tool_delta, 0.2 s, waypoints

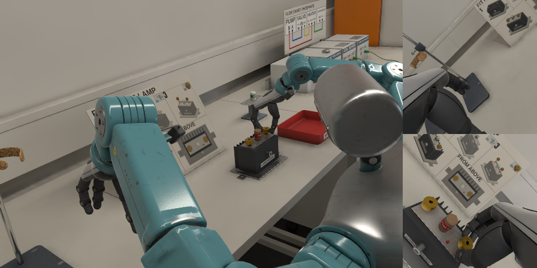R 156 496 1176, 0 100 0, -85 0 53, 23, tips 16 28 124, 24 65 125, 6 65 125. L -187 371 569, 0 100 0, 75 0 -66, 96, tips 15 12 123, 21 -106 124, 4 -106 125. Base. Camera 603, -4 39 92, 99 10 0

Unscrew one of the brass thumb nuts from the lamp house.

R501500499500500556501t500499500i501500500m500500499 L500500500 B500500500
